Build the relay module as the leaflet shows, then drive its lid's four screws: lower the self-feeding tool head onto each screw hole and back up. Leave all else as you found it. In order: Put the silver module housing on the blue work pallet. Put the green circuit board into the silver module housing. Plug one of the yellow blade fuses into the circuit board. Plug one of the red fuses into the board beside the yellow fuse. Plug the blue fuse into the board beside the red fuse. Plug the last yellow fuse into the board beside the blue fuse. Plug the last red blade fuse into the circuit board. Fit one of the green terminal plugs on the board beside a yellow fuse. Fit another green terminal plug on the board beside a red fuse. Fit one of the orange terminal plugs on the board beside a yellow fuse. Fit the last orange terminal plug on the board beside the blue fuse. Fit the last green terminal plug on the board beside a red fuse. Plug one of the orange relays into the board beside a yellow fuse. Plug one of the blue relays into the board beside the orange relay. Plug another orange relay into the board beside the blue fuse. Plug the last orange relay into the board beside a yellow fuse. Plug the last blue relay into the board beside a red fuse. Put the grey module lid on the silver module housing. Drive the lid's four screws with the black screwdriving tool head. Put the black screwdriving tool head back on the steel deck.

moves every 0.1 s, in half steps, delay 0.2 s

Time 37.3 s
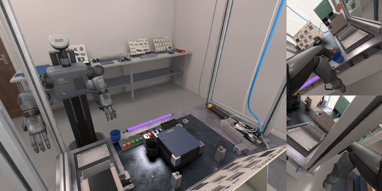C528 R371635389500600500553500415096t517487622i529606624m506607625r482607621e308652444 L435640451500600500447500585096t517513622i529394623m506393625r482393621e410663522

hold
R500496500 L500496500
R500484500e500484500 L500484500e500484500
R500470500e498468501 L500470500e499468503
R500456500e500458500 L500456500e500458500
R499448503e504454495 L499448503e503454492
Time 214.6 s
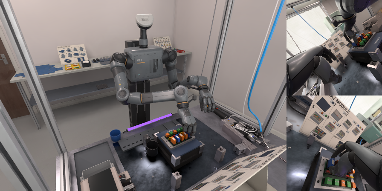C528 R558639403499600498520498402012t515527623i525567625m506545563r486543556e468610455 L594632446498588453501547588055t517489624i527418625m506417625r484416621e568640563

R499492498t500497500i500502500
R500478500t500496500i500502500
R495466498i500501500
R468474490500498500500t501498500m500500501r500500501
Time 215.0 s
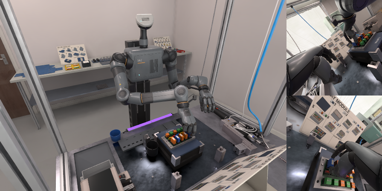C528 R558638403499600498520499402016t515525623i526569625m506545563r486543556e468609454 L594632446498588453501547588055t517489624i527418625m506417625r484416621e569640563

R441492481500496500500m500499505r500499505
R416502474500494500500t501499500i500501500m500500506e425508494
R406502470500494500500t501499500m500500506r500499505e415506497
R402500468500494500500m500500506r500499505e413504503
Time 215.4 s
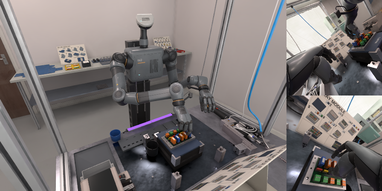C528 R549634400499600498522498403018t516522623i526570625m506544566r487542559e462609453 L595632446498588453501547588055t517489624i527418625m506417625r484416621e569640563

R403500470503494501500m500500505r500499505
R401500471503494501500m500500504r500499504
R401502471500494500500m500500502
R400502469500494500500
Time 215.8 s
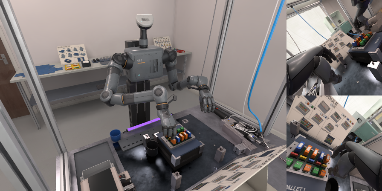C528 R527634393499600498527499404019t516522623i526571625m506544573r487541565e443610454 L594632446498588453501547588055t517489624i527418625m506417625r484416621e569640563

R400502469502492499500
R403502470502492499500e428482522
R403502470501494502500e432476522
R402500468501494502500
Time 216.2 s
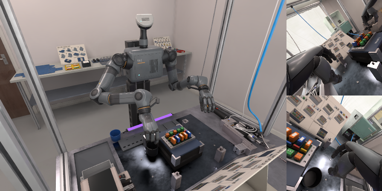C528 R505635387500600499532499405019t516522623i526571625m506544575r487540567e425609458 L594632446498588453501547588055t517489624i527418625m506417625r484416621e569640563

R403500470500494500500
R403500470500494500500
R402500468502494499500
R399500467502494499500
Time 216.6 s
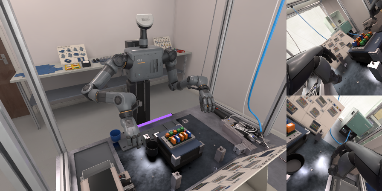C528 R483635380499600499537499407019t516522623i526571625m506544575r487540567e412604464 L594632446498588453501547588055t517489624i527418625m506417625r484416621e569640563

R400502469500494500500
R403506470500494500500
R403510470500494500500
R410528470500494500500
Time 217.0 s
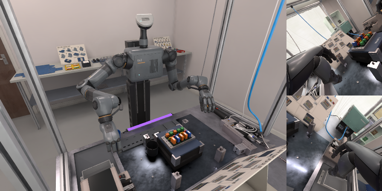C528 R461635372500600500542500409019t516522623i526571625m506544575r487540567e402599469 L594632446498588453501547588055t517489624i527418625m506417625r484416621e569640563

R421550474500494500500
R442566480
R467572488
R484562495501500502500
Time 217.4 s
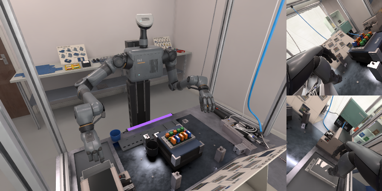C528 R442643366500600500546500411019t516522623i526571625m506544575r487540567e399597471 L594632446498588453501547588055t517489624i527418625m506417625r484416621e569640563

R493544499
R498522501
hold
hold
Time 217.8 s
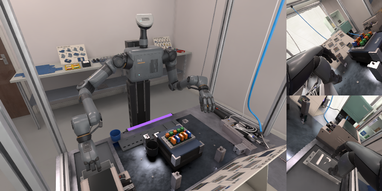C528 R439656365500600501546501411019t516522623i526571625m506544575r487540567e401602471 L594632446498588453501547588055t517489624i527418625m506417625r484416621e569640563

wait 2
Rt500496501i500506501m500500504
Rt500486502i502517502m500502520
Rt500476501i502524501m500523541
Rt501474499i503528498m500555544
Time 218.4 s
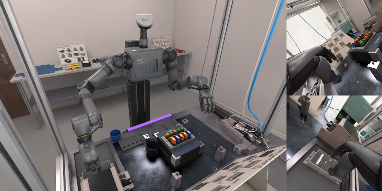C528 R439656365500600500546500411023t516519624i526574625m506544577r487540567e401602471 L594632446498588453501547588055t517489624i527418625m506417625r484416621e568640563

Rt501478497m500554528
Ri501510497m500540508
Rm500518499
Rm500508499
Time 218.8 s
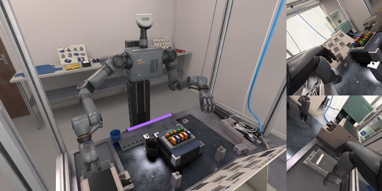C528 R439656365500600500546501411092t517491623i529604624m506595626r487540567e401602471 L594632446498588453501547588055t517489624i527418625m506417625r484416621e569640563

hold
hold
R503516501499498498500t500509502i500499500m500496500
R503532501t500511502i499493500m500490500
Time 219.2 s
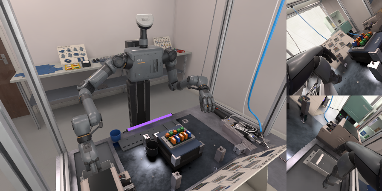C528 R439656365500600500546500411096t517487622i529602625m506607624r487540567e401602471 L594632446498588453501547588055t517489624i527418625m506417625r484416621e569640563

R500532500i500497499m500488500
R500522500t500505500i500499499m500495500
R500512500i500498499m500496500
Rt500504500i500497500m500497500
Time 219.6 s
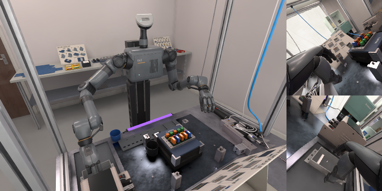C528 R439661365500600500547500412082t517498624i528596625m506596624r487540567e403604471 L594632446498588453501547588055t517489624i527418625m506417625r484416621e569640563

Rt499501500i500498500m500498500
Ri500499500
Rt500502500i500497500m500497500
Rt500508500i499491500m500491500
Rt500512500i499488500m500488500
Rt500511500i499488500m500488500
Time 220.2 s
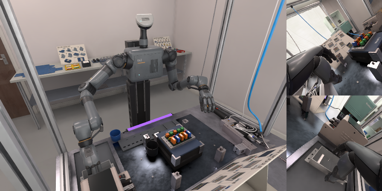C528 R439662365500600500547500412076t517500624i528593625m506593624r487540567e403604471 L594632446498588453501547588055t517489624i527418625m506417625r484416621e569640563

Rt500500499i500499500m500499500
Rt500506500i500498500m500498500r500500499
Rt501515499i500496500m500496499r500500497
Rt501519499i499492500m500492499
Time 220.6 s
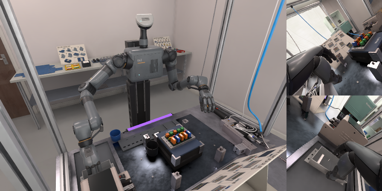C528 R439662365500600500547500412058t517508624i527583625m506583625r487540567e403604471 L594632446498588453501547588055t517489624i527418625m506417625r484416621e569640563

Rr500500497
Rt501518498i499489499m500489498r500500497
Rr500500497
Rr500500497
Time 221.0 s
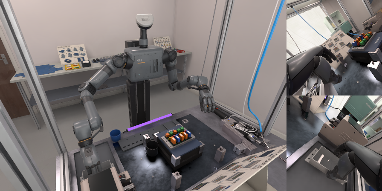C528 R439662365500600500547500412056t517511624i527583625m506583625r487540564e403604471 L594632446498588453501547588055t517489624i527418625m506417625r484416621e569640563

Rt501519498r500500497
R500492500
R500480500r500501498
R500460500
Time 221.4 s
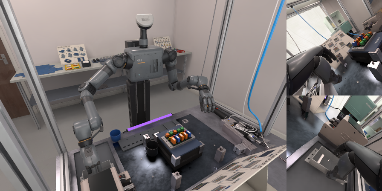C528 R439662365500600500547500412056t516510624i527583625m506583625r487540560e403604471 L594632446498588453501547588055t517489624i527418625m506417625r484416621e569640563

R500438500
R502414499t502519498r500501499
R507402501e481458494
R522400507
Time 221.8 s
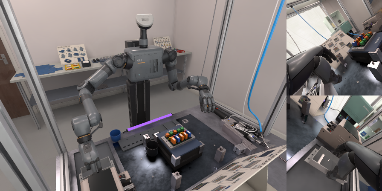C528 R439654365500600500547500411056t516510624i527582625m506583625r487541558e401601471 L594632446498588453501547588055t517489624i527418625m506417625r484416621e569640563

R540406513
R562426519
R581448525
R594470530
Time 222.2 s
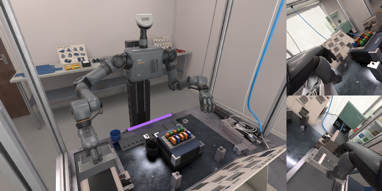C528 R444633366500600500547499412056t516510624i527582625m506583624r487542557e398593470 L594632446498588453501547588055t517489624i527418625m506417625r484416621e569640563

R598486532
R599496534
R599500534
R598502532
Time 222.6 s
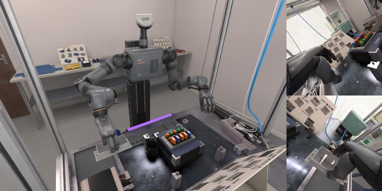C528 R464625373500600500546500411056t516510624i527582625m506583624r487542557e401594466 L594632446498588453501547588055t517489624i527418625m506417625r484416621e569640563

R600502531
R600500531
R598498532
R596498533
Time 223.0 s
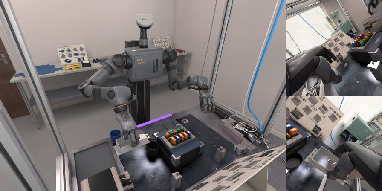C528 R488625381500600500546500411056t516510624i527582625m506583624r487542557e412599460 L594632446498588453501547588055t517489624i527418625m506417625r484416621e569640563

R597498535
R598498532
R597500530
R597500530e568502475
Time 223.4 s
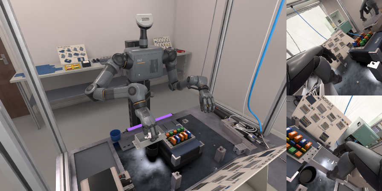C528 R507625387500600500546500411056t516510624i527582625m506583624r487542557e422602455 L594632446498588453501547588055t517489624i527418625m506417625r484416621e569640563

R600500531
R597500530
R593502530
R571518524
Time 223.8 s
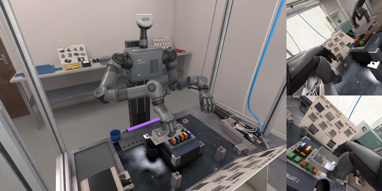C528 R529625394500600500547500411056t516510624i527582625m506583624r487542557e438603450 L594632446498588453501547588055t517489624i527418625m506417625r484416621e569640563

R547532516
R523532509
R505522502
R498514501
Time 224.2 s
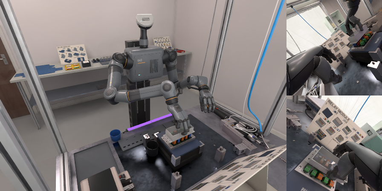C528 R546629399500600500547500411056t516510624i527582625m506583624r487542557e451605449 L595632446498588453501547588055t517489624i527418625m506417625r484416621e569640563

R498504501
hold
hold
hold
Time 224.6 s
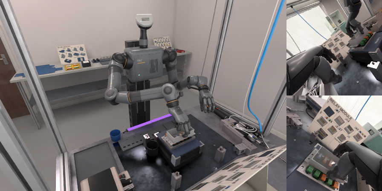C528 R546632400500600500547500412056t516510624i527582625m506583624r487542557e451606450 L594632446498588453501547588055t517489624i527418625m506417625r484416621e569640563

hold
hold
R499498498t503519498r500501499
hold
R500498500
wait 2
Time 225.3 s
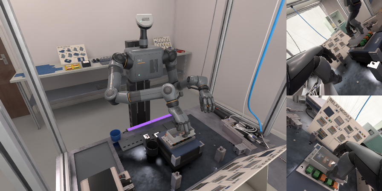C528 R546632399500600500547500412056t518510624i527582625m506582624r486543556e451606450 L594632446498588453501547588055t517489624i527418625m506417625r484416621e569640563

R502506499500498500500
R501514497
R501514497500498500500
R502508499
R500508500
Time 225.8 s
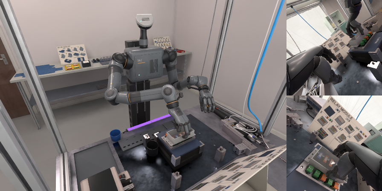C528 R546634399500600500548500412056t518510624i527582625m506582624r486543556e451606450 L594632446498588453501547588055t517489624i527418625m506417625r484416621e569640563

R500508500
Rt500520498
hold
R499500503
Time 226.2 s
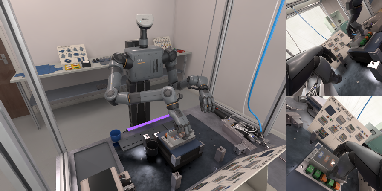C528 R546636399500600500548500412056t518510624i527582625m506582624r486543556e451607451 L594632446498588453501547588055t517489624i527418625m506417625r484416621e569640563

hold
R500500500
R500504500
R500506500
R498508501
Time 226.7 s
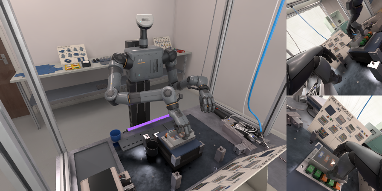C528 R546636399500600500548500412056t517510624i527582625m506582624r486543556e451607451 L594632446498588453501547588055t517489624i527418625m506417625r484416621e569640563

R498506501
R500504500
hold
hold
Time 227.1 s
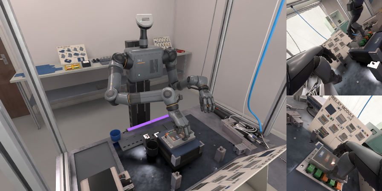C528 R546637399500600500548500412056t517510624i527582625m506582624r486543556e451608451 L594632446498588453501547588055t517489624i527418625m506417625r484416621e569640563

hold
R501500502t500510500i500495500m500495500 L498482496501496502500t500506500i501494500m500494500r500495500
R501498502t500501500i500500501m500500501 L495464494502492504500t500512500i501488500m500489500r499489500
R500498500500500500500t500499500i500501500m500501500 L488460486503484505500t500516500i501485500m500484500r499486500e498502467
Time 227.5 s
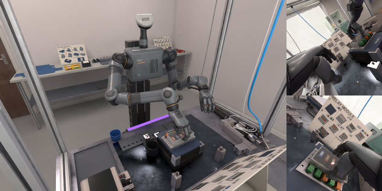C528 R546637399500600500548500412056t517510624i527582625m506582624r486543556e451608451 L594632446498588453500547588055t517489624i527417625m506417625r484416621e569640563

R498494501t500499500i500501500m500501500 L482468478506476511500t500517499i501487500m500483500r499486500e502500465
R498486501t500498500i500502499m500502499 L480478474506472512500t500513498i501490500m500487500r499487500e503498467
R500476500t500497500i500503500m500503500 L480488474506470512500i501494499e501498468
R500464500t500492500i501508500m500508500r500498504 L479494473506470512500i500496499e501498468
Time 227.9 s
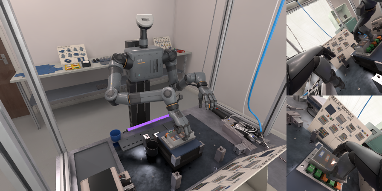C528 R546636399500600500548500412060t517508624i527585625m506584625r486543556e451608451 L591624442499590455485544589092t517508623i528399625m506398625r483400621e569641557

R496454497t500492500i501508500m500509500r500497506 L479498473506470512500e503496467
R485450488500506500500r500498507 L479502473506470512500e504496464
R467452481500514500500r500499506e486478487 L479500473506470512500e506494461
R443462464500522500500r500500504 L479500473506470512500e509490457
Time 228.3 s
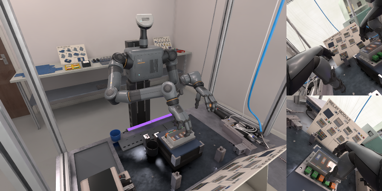C528 R546628399500600500547500412075t517501624i528593625m506593625r487541561e451605449 L587623436500592460460537584096t517513622i529396624m506394625r482394621e569640549

R423476452500530500500r500500503 L479500473506470512500e509488457
R416490447500534500500 L479500473506470512500e509486452
R415494445500534500500 L480498474506470512500e510484450
R412496444500534500500 L480500474506470512500e509480448
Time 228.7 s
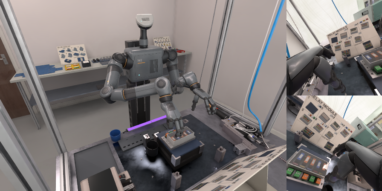C528 R532621390501600500529499404078t517499624i528594625m506594625r487540566e446602448 L583623430499593464438527574096t517513622i529396624m506394625r482394621e571638540

R413494446500534500500 L479500473506470512500e506478447
R419494450501532502500 L479500473506470512500e503474446
R427496455501528502500 L482500474507470514500e502472447
R444496466500522500500 L482500474507470514500e500472448
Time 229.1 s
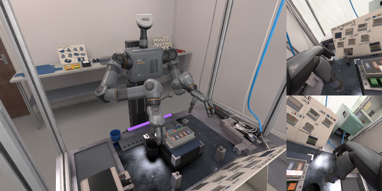C528 R513620378501600500504500400078t517499624i528594625m506594625r487540567e438601448 L578623424498595469420517558096t517513622i529396624m506394625r482394621e572634529

R464498478498514501500 L480500474506470512500e500470448
R483498489498508501500 L483498477506474511500e500470453
L485498481506478511500e500472462
L491500487504484507500e497480472
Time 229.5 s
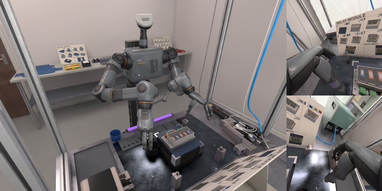C528 R502619371501600500489500401078t517499624i528594625m506594625r487540567e435599448 L574623418495596473408506538096t517513622i529396624m506394625r482394621e573628517

L494500492502490504500
L496500497501496502500
hold
L500500500500500500500
